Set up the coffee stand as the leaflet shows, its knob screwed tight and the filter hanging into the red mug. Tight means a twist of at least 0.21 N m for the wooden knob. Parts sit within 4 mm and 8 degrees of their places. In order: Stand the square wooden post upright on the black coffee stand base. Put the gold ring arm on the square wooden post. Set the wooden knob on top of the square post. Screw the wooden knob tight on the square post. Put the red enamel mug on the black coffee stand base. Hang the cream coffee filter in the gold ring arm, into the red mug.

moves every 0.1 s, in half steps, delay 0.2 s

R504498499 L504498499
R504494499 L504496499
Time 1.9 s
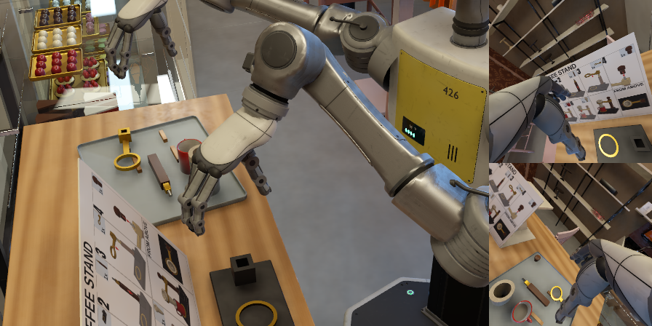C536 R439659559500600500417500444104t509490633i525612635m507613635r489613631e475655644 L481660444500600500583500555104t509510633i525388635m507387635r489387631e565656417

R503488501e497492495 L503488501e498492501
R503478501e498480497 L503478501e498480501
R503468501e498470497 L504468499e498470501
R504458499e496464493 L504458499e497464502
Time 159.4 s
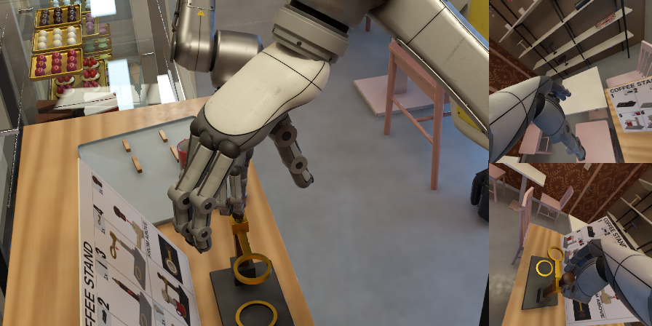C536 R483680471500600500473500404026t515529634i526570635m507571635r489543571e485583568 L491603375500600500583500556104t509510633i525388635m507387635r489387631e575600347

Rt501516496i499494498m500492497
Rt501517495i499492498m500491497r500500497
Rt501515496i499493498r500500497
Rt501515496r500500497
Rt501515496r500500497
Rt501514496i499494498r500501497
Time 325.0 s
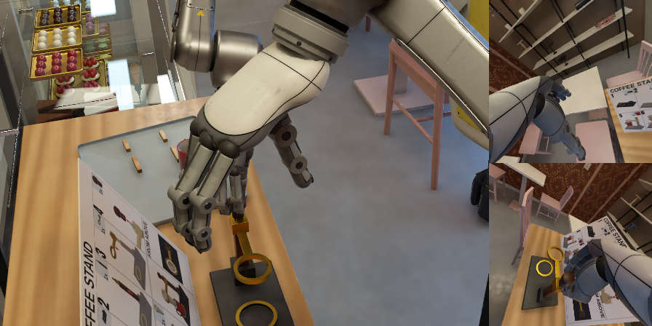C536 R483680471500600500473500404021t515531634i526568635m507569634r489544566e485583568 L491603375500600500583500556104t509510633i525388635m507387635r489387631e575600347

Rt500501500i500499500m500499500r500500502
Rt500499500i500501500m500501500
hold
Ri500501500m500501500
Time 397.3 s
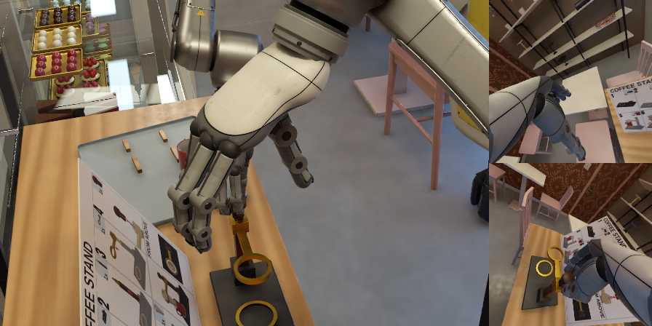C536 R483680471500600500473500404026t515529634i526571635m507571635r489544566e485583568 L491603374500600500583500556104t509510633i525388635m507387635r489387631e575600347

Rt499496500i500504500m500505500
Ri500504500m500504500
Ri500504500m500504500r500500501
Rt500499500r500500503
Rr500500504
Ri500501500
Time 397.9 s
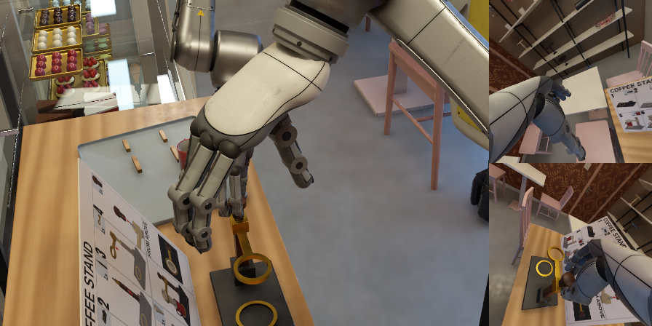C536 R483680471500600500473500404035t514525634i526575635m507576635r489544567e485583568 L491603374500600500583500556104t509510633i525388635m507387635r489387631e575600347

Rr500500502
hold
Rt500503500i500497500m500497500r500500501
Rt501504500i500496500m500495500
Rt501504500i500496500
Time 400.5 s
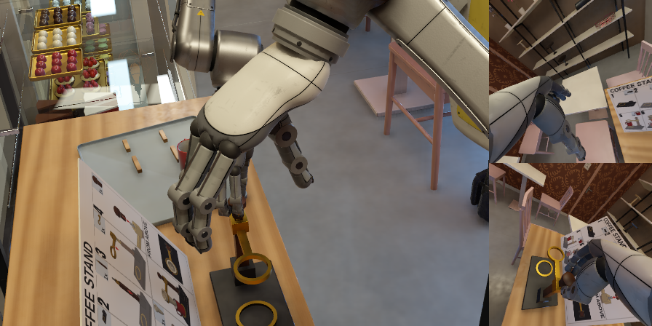C536 R483680471500600500473500404033t514526634i526574635m506574635r489544567e485583568 L491603374500600500583500556104t509510633i525388635m507387635r489387631e575600347

Ri500502500r500500504
hold
Rm501501500
Rt501503500i500498500m501497500
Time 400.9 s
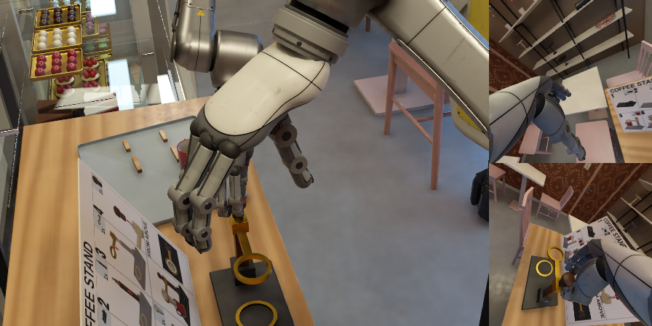C536 R483680471500600500473500404035t514525634i526577635m506576635r489544571e485583568 L491603374500600500583500556104t509510633i525388635m507387635r489387631e575600347

Rt501505500i500497500m500495500
Ri500497500m500495500
Rt501504500i500497500m500495500
Rt500499500i500497500
Ri500497501m500499500
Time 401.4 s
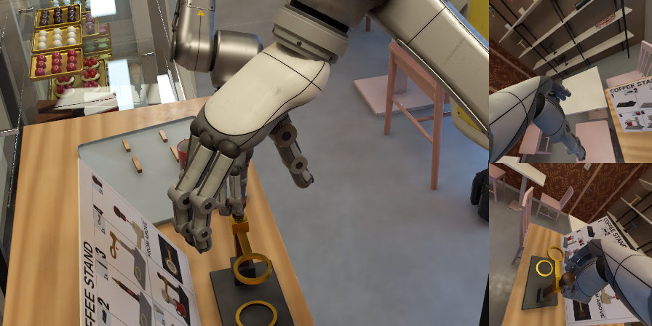C536 R483680471500600500473500404027t515529634i526573635m507571635r489544571e485583568 L491603375500600500583500556104t509510633i525388635m507387635r489387631e575600347

Ri500497501
Rt500505499i499500500m500497499
Rt501512498i499498499m500494498r500500497
Rt501513498i499497499m500493498
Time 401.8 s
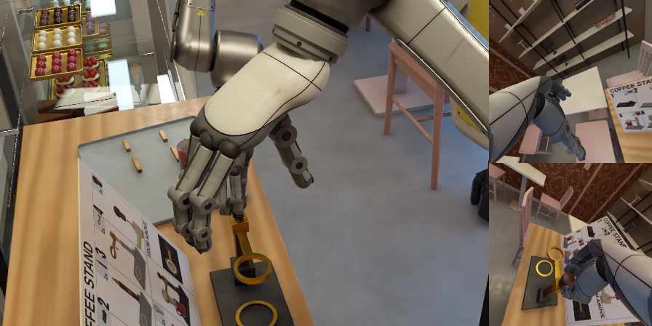C536 R483680471500600500473500404026t515528634i526570636m507570636r489544571e485583568 L491603374500600500583500556104t509510633i525388635m507387635r489387631e575600347

Rt501511498i500497499r500500497
Rt500505499i500498500m500497499r499500500
Rt500499500i500501500m500500499r500500502
Rt500498500m500501500
Ri500501500
Rt500499500i500502500m500501500
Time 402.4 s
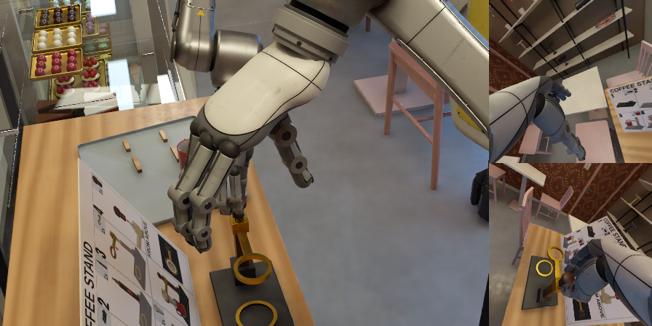C536 R483680471500600500473500404027t515528634i525571635m507571636r489544570e485583568 L491603374500600500583500556104t509510633i525388635m507387635r489387631e575600347

Rt500499500i500502500m500502500
Rt499496500i500504500m500504500
hold
Rt500498500i500503500m500504500
Rr500500501
hold
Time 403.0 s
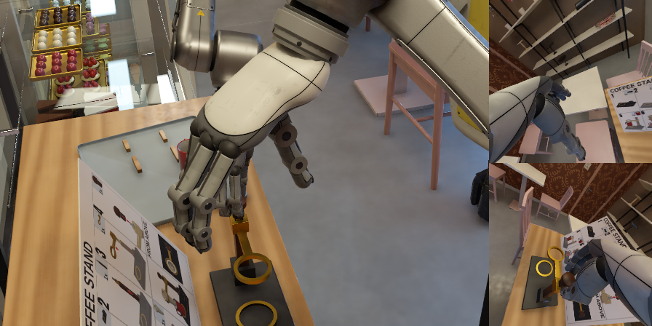C536 R483680471500600500473500404034t514525634i525575635m507575636r489544570e485583568 L491603374500600500583500556104t509510633i525388635m507387635r489387631e575600347

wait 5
Rt501504500i500497500m499496500
Rt501506500i500495500m499494500
hold
Rt501504500i500495500m500495500
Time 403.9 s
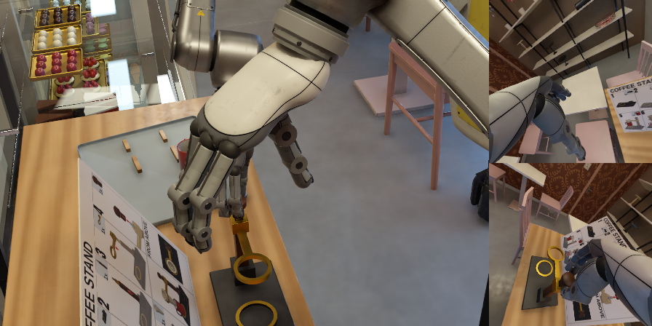C536 R483680471500600500473500404029t515528634i525574635m507573636r489544571e485583568 L491603374500600500583500556104t509510633i525388635m507387635r489387631e575600347

Rt500505499i500499500m500498499
Rt501513496i499495498m500495497r500500497
Rt502522493i499492497m500491496
Rt502520493r500500497
Rt501520493i499491497r500500497
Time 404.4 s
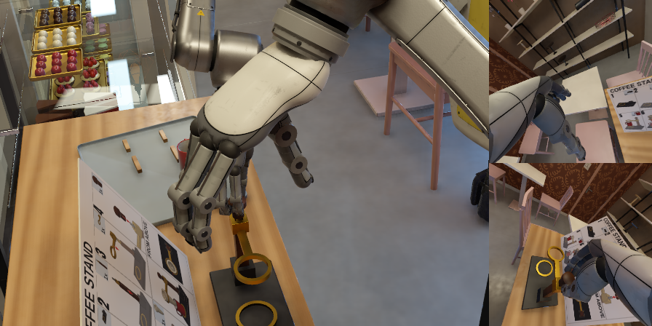C536 R483680471500600500473500404023t515531634i525570635m506570635r489544569e485583568 L491603375500600500583500556104t509510633i525388635m507387635r489387631e575600347

Rt501520493m500491496r500500497
Rt501520493r500500497
Rt501520493r500501497
Rt501521493r500501497
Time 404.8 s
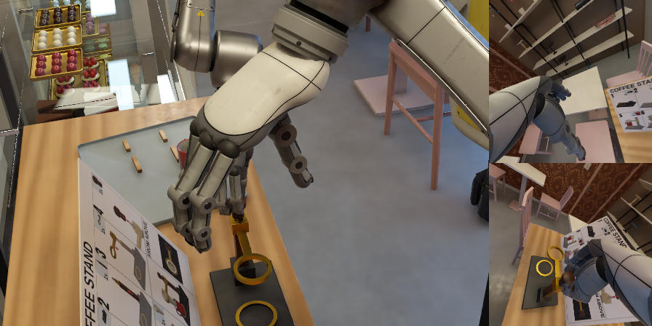C536 R483680471500600500473500404022t516532633i525570635m507570634r489544565e485583568 L491603375500600500583500556104t509510633i525388635m507387635r489387631e575600347

Rt501511497i499496499m500495498r500500499
Rt500500501i500500501m500500501r500499502
Rt500499500i500501500m500501500
hold
Rt500500499i500501499m500501499
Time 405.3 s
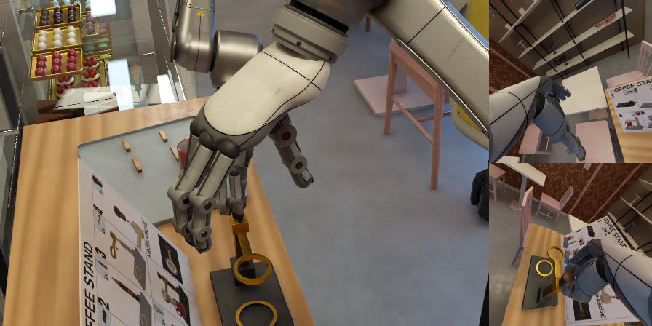C536 R483680471500600500473500404023t515531634i525570635m507570635r489544563e485583568 L491603375500600500583500556104t509510633i525388635m507387635r489387631e576600347

Ri500502500m500501500
Rt500498499i500504500m500504500
Rt500497500i500502500
hold
Ri500501500r500500502
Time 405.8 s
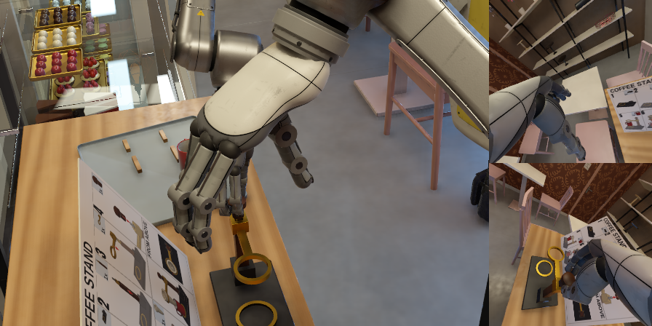C536 R483680471500600500473500404029t515528633i525573635m507573635r489544565e485583568 L491603374500600500583500556104t509510633i525388635m507387635r489387631e575600347

Ri500502501m500501501r500500504
Rt500499501r500500504
Ri500502501r500500504
Ri500501500m500501500
Rt500503500i500496500m500496500
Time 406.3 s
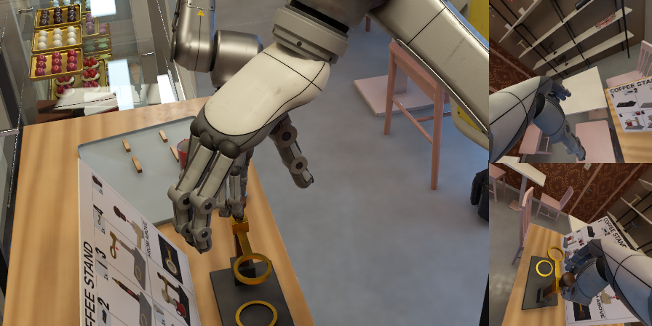C536 R483680471500600500473500404035t514525634i525576635m507576636r489544569e485583568 L491603374500600500583500556104t509510633i525388635m507387635r489387631e575600347

Rt501506500i500494500m500494500
hold
Rt501505500i500496500m500496500
Rt500506498i500498499m500497498
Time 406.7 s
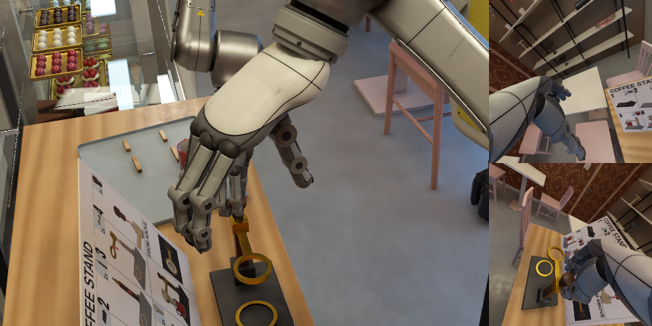C536 R483680471500600500473500404029t515528634i525573636m507573636r489544571e485583568 L491603374500600500583500556104t509510633i525388635m507387635r489387631e575600347

Rt501513496i499495498m499494497r500500497
Rt501514496i499494498m499494497
Rt501514496r500500497
Rt501515495i499493498m500493497r500500497
Rt501517495i499492498m500492497r500500497
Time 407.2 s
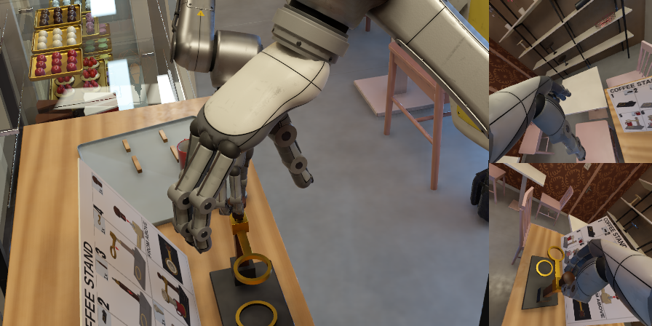C536 R483680471500600500473500404022t515531634i525569635m506570635r489544568e485583568 L491603375500600500583500556104t509510633i525388635m507387635r489387631e575600347

Rt501515496i499493498r500500497
Rt501515496m500493498r500501497
Rt501515496r500501497
Rt500508498i500496499m500496499r500500499
Rt500501500i500500501m500500499r500499502
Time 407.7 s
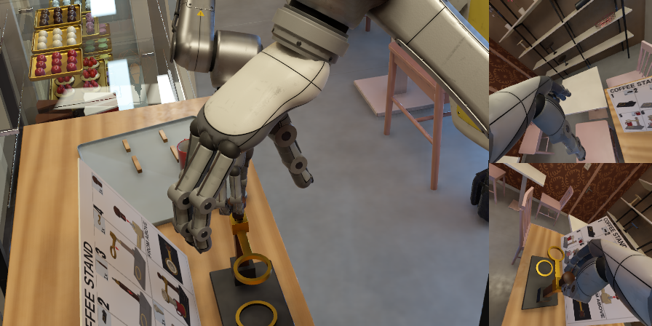C536 R483680471500600500473500404022t515531634i525569635m506569635r489544564e485583568 L491603375500600500583500556104t509510633i525388635m507387635r489387631e575600347

Rt500499500i500501500m500501500
hold
Ri500501500m500501500
Rt500500499i500502500m500501500
Rt500497500i500504500m500505500
Rt499496500m500504500
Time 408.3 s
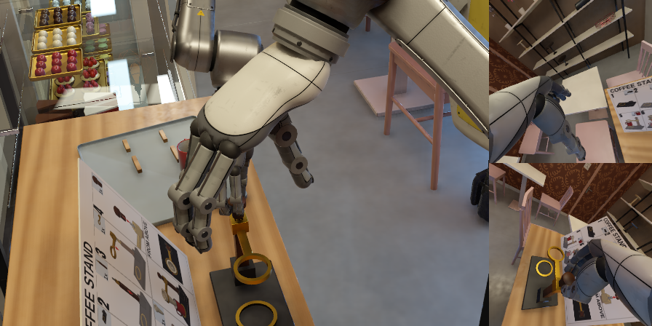C536 R483680471500600500473500404026t515529634i526571635m507571635r489544565e485583568 L491603374500600500583500556104t509510633i525388635m507387635r489387631e575600347

hold
Ri500502500m500501500r500500503
Ri500502500m500501500r500500504
Rr500500505
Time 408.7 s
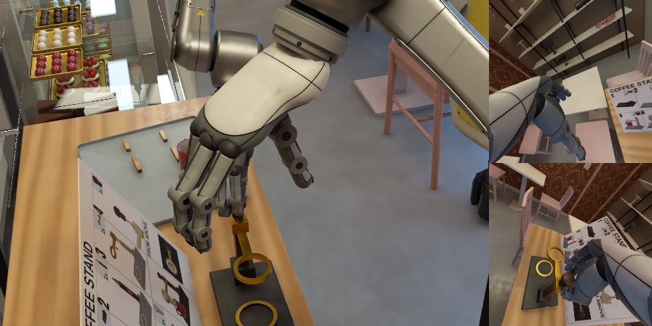C536 R483680471500600500473500404034t514525634i526575635m507575635r489544566e485583568 L491603374500600500583500556104t509510633i525388635m507387635r489387631e575600347

hold
Rr500500502
Rt500503500i500497500m500497500r500500501
Rt501504500i500496500m500496500
Ri500496500
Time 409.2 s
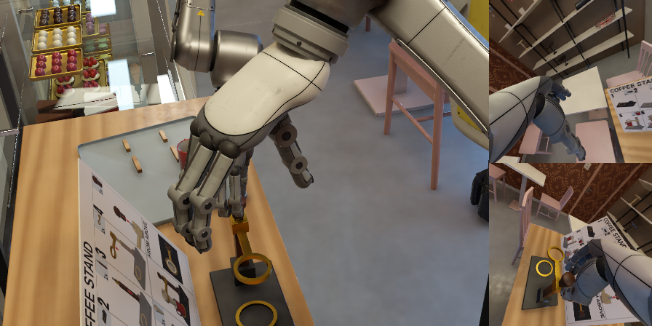C536 R483680471500600500473500404035t514525634i526576635m507576635r489544571e485583568 L491603374500600500583500556104t509510633i525388635m507387635r489387631e575600347

Rt501503500i500496500m500496500
Rt500503500i500496500m500496500
hold
Rt500504499i500499499m500499499
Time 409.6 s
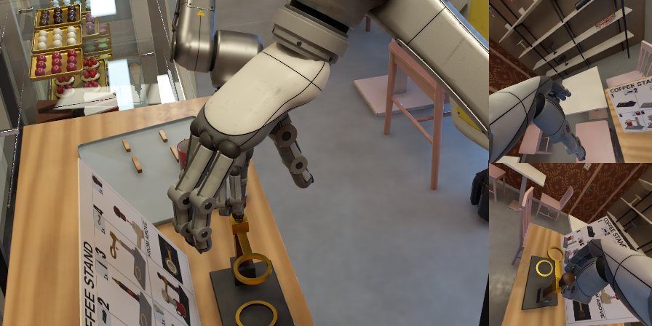C536 R483680471500600500473500404026t515529634i526571635m507571635r489544571e485583568 L491603375500600500583500556104t509510633i525388635m507387635r489387631e575600347

Rt501513497i499495499m500495498r500500497
Rt502521493i498491497m500491496
Rt502522493i498490497m500490496r500500497
Rt502522493i498489497m499489496r500500497
Rt502522493r500500497
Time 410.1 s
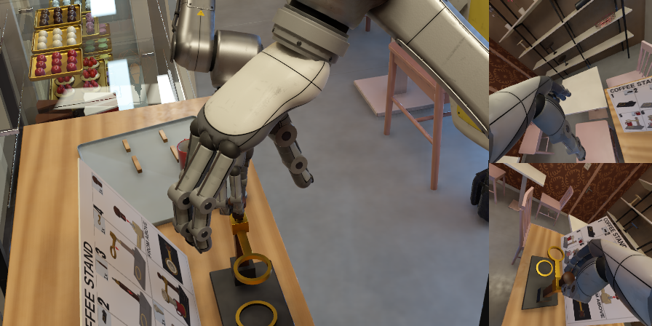C536 R483680471500600500473500404022t515531633i525569635m507570635r489544568e485583568 L491603375500600500583500556104t509510633i525388635m507387635r489387631e575600347

Rt502522493i499489497r500500497
Rt501521494i499490497m500490497r500501497
Rt501519494i499491497m500491497r500501497
Rt500510498i499496499m500496499r500500499
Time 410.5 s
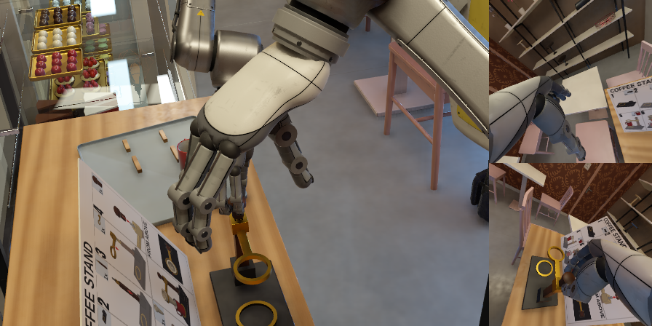C536 R483680471500600500473500404021t515531634i526568635m506569635r489544564e485583568 L491603374500600500583500556104t509510633i525388635m507387635r489387631e575600347

Rt500500499i499500500m500500499r500499502
Rt500499500i500501500
Ri500501500m500501500
Rt500501500i500501500m500501500
Rt500500499i500501500m500502500
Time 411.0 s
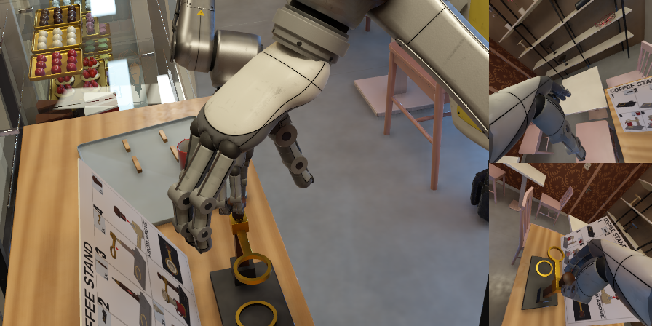C536 R483680471500600500473500404025t515529634i525569635m506570635r489544565e485583568 L491603374500600500583500556104t509510633i525388635m507387635r489387631e575600347

Rt499496500i500505500m500505500
Rt499495500i500505500m500505500r500500503
Ri500505500r500500504
Rt500499500r500500505
hold
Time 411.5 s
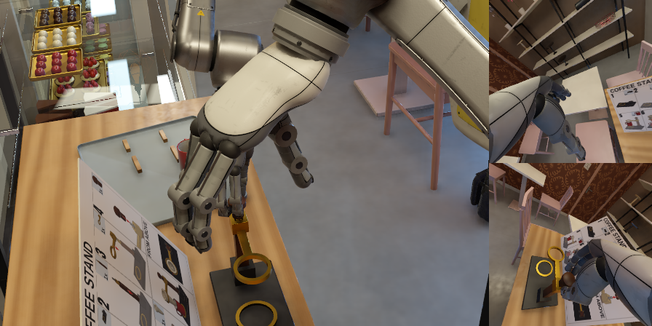C536 R483680471500600500473500404034t514525634i525575635m506575635r489543567e485583568 L491603374500600500583500556104t509510633i525388635m507387635r489387631e575600347

hold
Rr500500501
hold
Rt500503500i500497500m501498500
Rt501504500i500496500m501496500
Ri500496500
Rt500503500i500496500m500496500
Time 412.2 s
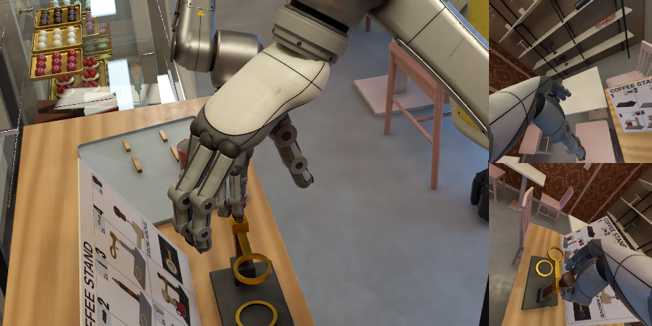C536 R483680471500600500473500404033t515526634i525575635m507575635r489543571e485583568 L491603374500600500583500556104t509510633i525388635m507387635r489387631e575600347

Ri500496500m500496500
Rt500503500
Rm500499500
Rt501511497i499496498m499496498r500500497
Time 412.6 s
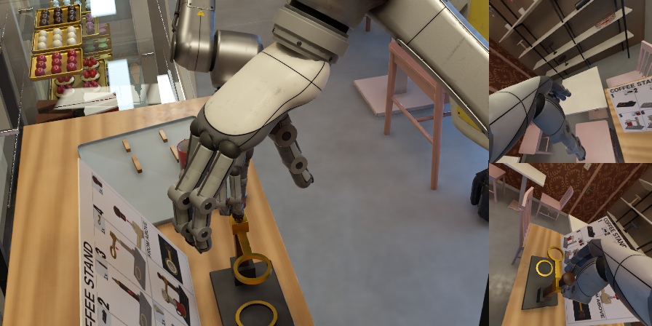C536 R483680471500600500473500404025t515529634i526570635m507570635r489543571e485583568 L491603375500600500583500556104t509510633i525388635m507387635r489387631e575600347

Rt502519494i499492497m499492496
Rt501519494r500500497
Rt501516496i499492498m500493498r500500497
Rt501514496i499493498r500500497
Rt501514496r500500497
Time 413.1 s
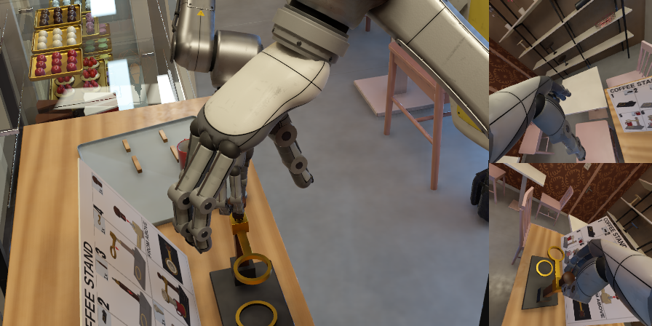C536 R483680471500600500473500404022t515531633i526569635m506570634r489543568e485583568 L491603375500600500583500556104t509510633i525388635m507387635r489387631e575600347

Rt501514496r500501497
Rt500514496r500501497
Rt500507498i499496499m500497499r500500499
Rt500501500i500500501m500499500r500499502
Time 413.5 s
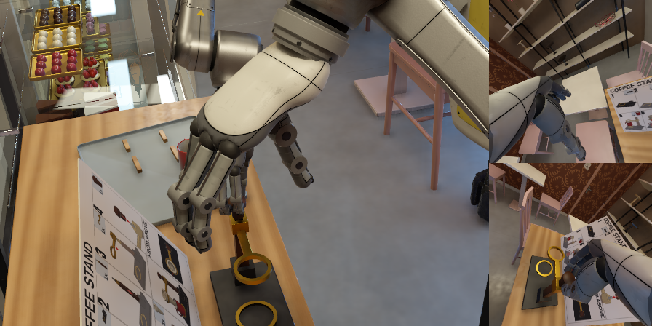C536 R483680471500600500473500404022t515531633i526569635m507569635r489544565e485583568 L491603375500600500583500556104t509510633i525388635m507387635r489387631e575600347

Rt500499500i500501500m500501500
hold
Rt500500499i500501500m500501500
Rt500499500i500502500m500502500
Rt499497500i500504500m500505500
Rt499497500m500504500
Ri500503500m500503500r500500501
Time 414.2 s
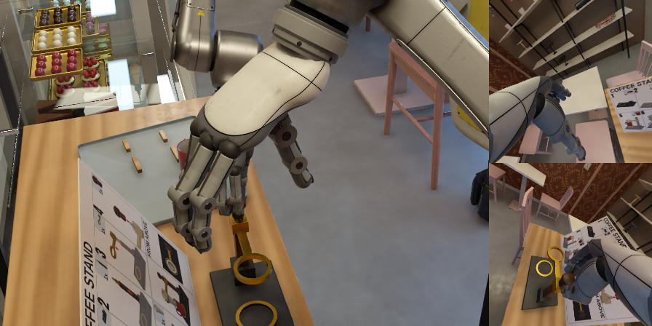C536 R483680471500600500473500404027t515528633i526571635m507572635r489543565e485583568 L491603374500600500583500556104t509510633i525388635m507387635r489387631e575600347

Rt500499500i500502500r500500503
Ri500502500m500501500r500500504
Rr500500504
Rr500500503
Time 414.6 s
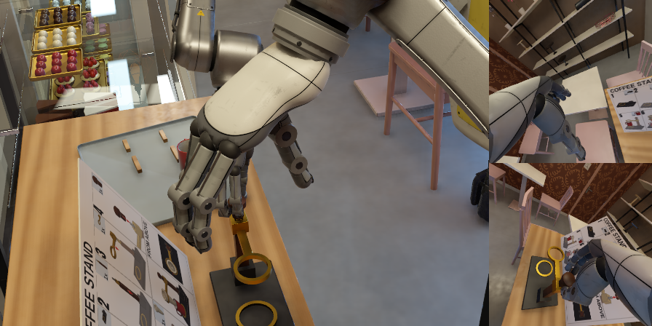C536 R483680471500600500473500404034t514525634i526575635m507576635r489543568e485583568 L491603374500600500583500556104t509510633i525388635m507387635r489387631e575600347

Rt500499500
Rt500502500i500498500m500497500
Rt500503500i500496500m500496500
Rm500496500
Rt500503500i500496500m500496500
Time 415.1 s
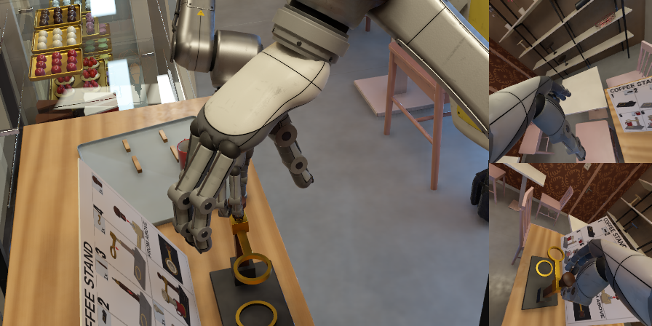C536 R483680471500600500473500404031t515527634i526574635m507574635r489543571e485583568 L491603374500600500583500556104t509510633i525388635m507387635r489387631e575600347

Ri500496500m500496500
Rt500502500
Ri499500500m500499500
Rt501509498i499497499m500496498r500501498
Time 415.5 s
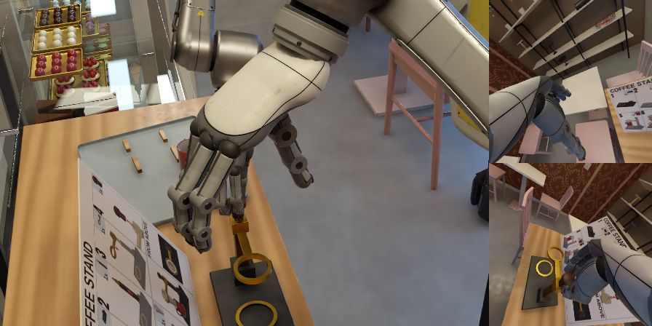C536 R483680471500600500473500404026t515529634i526570635m507570635r489543571e485583568 L491603375500600500583500556104t509510633i525388635m507387635r489387631e575600347

Rt501516496i499494498m500493497r500500497
Rt501516496r500500497
Rt501516496i499493498m500492497r500500497
Rt501516496i499492498r500500497
Rt501516496m499491497r500500497
Rt501516496r500501497
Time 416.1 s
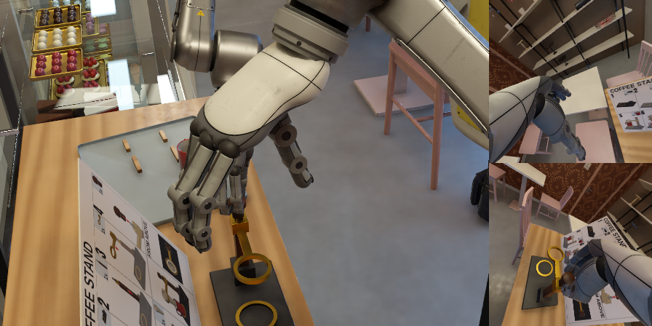C536 R483680471500600500473500404022t515531634i525569635m507569635r489544567e485583568 L491603375500600500583500556104t509510633i525388635m507387635r489387631e575600347

Rt501515496i499493498r500501497
Rt500508498i499497499m500496499r500500499
Rt500501500i500501500m501500500r500499502
Rt500499500m501501500
Ri500501500m500501500
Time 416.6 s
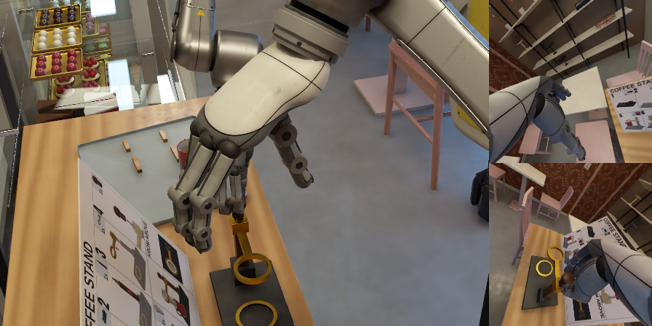C536 R483680471500600500473500404022t515531634i526569635m506569635r489544563e485583568 L491603374500600500583500556104t509510633i525388635m507387635r489387631e575600347

Rt500499500i500501500m500501500
Ri500501500m500502500
Rt499496500i500504500m500505500
Rt499496499
Ri500503500
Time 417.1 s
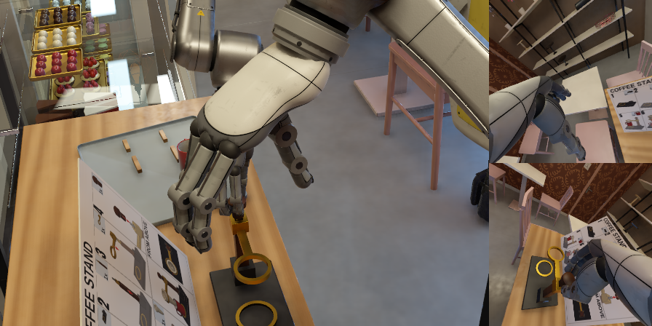C536 R483680471500600500473500404028t515528634i526572635m507573635r489544566e485583568 L491603374500600500583500556104t509510633i525388635m507387635r489387631e575600347

Rt500499500i500502500r500500503
Rm500501500r500500504
Ri500502501r500500504
Ri500501500r500500503
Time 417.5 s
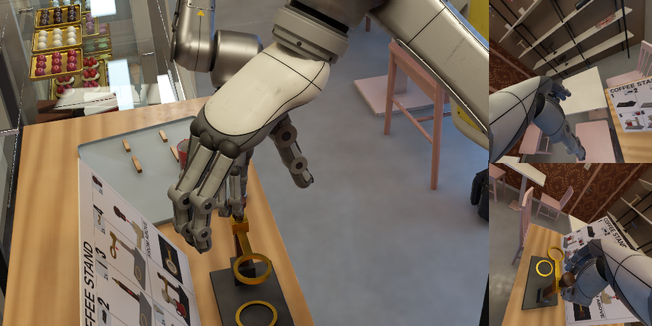C536 R483680471500600500473500404035t514525634i526575635m507576635r489543568e485583568 L491603374500600500583500556104t509510633i525388635m507387635r489387631e575600347

Ri500501500
Rt500503500i500497500m500496500
Rt501504500i500496500m500495500
Rt501504500i500496500m500495500
Rt501503500i500495500m500495500
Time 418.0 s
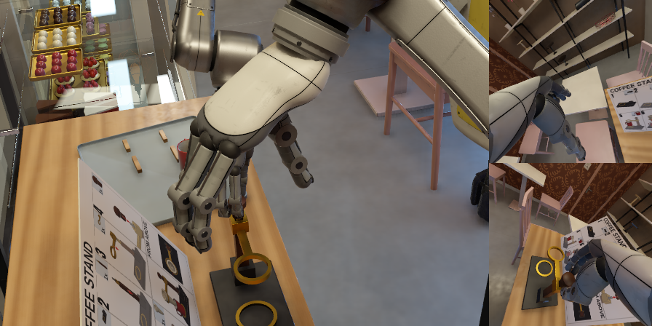C536 R483680471500600500473500404033t515526634i526575635m507574635r489543571e485583568 L491603374500600500583500556104t509510633i525388635m507387635r489387631e575600347

Rt500503500i500496500m500497500
Rt500499500i499500500m500499500
Rt500507498i499498499m500497498r500500499
Rt501513496i499495498m500494497r500500497
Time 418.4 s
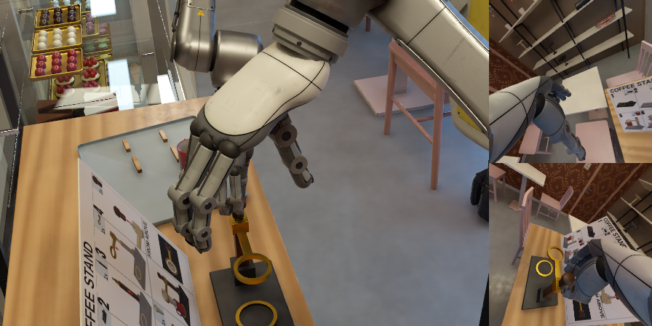C536 R483680471500600500473500404025t515529634i526570635m507570636r489543571e485583568 L491603375500600500583500556104t509510633i525388635m507387635r489387631e575600347

Rt501517496i500493498m500492497
Rt501515496r500500497
Rt501516496i499493498m500492497r500500497
Rt501515496m499491497r500500497
Rt501516496r500500497
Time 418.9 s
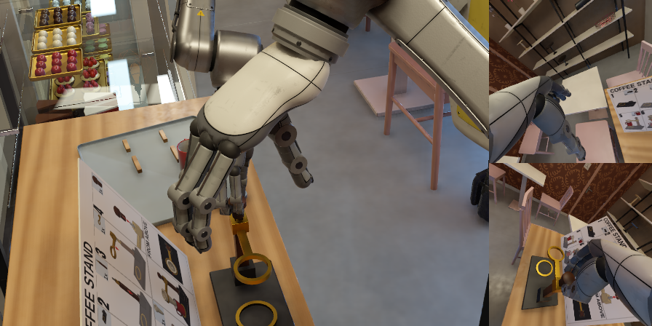C536 R483680471500600500473500404022t515531633i526569635m507569635r489543567e485583568 L491603375500600500583500556104t509510633i525388635m507387635r489387631e575600347

Rt501516496r500501497
Rt501515496m500492497r500501497
Rt500508498i500497499m500496498r500500499
Rt500500499i500499500m501500500r500499502
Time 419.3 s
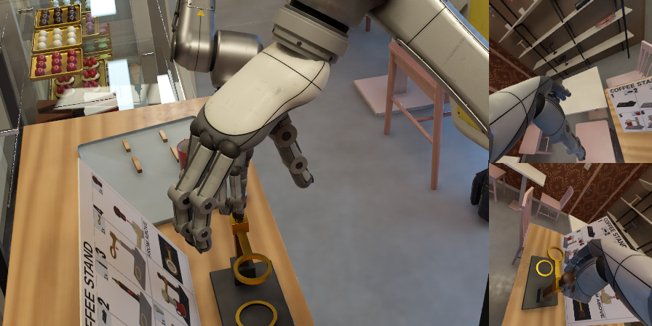C536 R483680471500600500473500404022t515531634i525569635m506569635r489544563e485583568 L491603374500600500583500556104t509510633i525388635m507387635r489387631e575600347

Rt500499500i500501500m500501500
hold
Rt500499500i500501500m500501500
Ri500502500m500501500
Rt499497500i500504500m500505500
